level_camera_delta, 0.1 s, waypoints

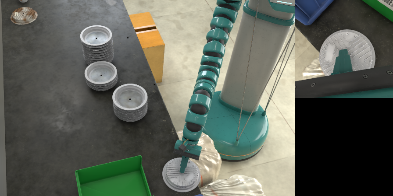R 180 1359 743, -18 83 -53, -95 -1 32, 0. Camera 1406, 2 76 65, 100 -2 0

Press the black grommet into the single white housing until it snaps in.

R510488507501497511508
